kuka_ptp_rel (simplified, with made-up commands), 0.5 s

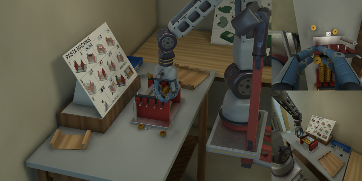R joints -27 -4 136 0 48 29, 598 146 138, 1 1 -100, 100 -3 1, 0, tips 18 -5 146, 18 9 147, -18 19 147, -18 -18 147. Torso joints 302. Base. Camera 144 1614 976, 33 -82 -46, -94 -35 -5

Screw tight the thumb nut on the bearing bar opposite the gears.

PTP_REL {A1 0.29, A2 0.33, A3 -0.38, A4 -0.11, A5 0.04, A6 10.46}
SET_thumb({thumb_x 0.0, thumb_y 20.8, thumb_z -14.4})
SET_index({index_x 0.0, index_y -31.0, index_z -21.8})
SET_middle({middle_x 0.0, middle_y -34.2, middle_z -18.9})
SET_ring({ring_x 0.0, ring_y 33.6, ring_z -18.4})
